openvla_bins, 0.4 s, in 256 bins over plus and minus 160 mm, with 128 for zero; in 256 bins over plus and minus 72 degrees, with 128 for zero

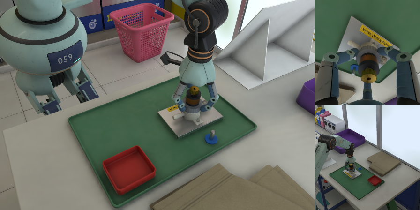R 96 -6 703, -3 74 68, 84 -34 41, 50, tips 0 -31 146, 30 17 145, -29 17 145. Camera 531, 3 -73 -68

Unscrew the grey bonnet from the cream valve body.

129 129 127 131 65 69 64 128 128 128 128 128 128 128 128 128
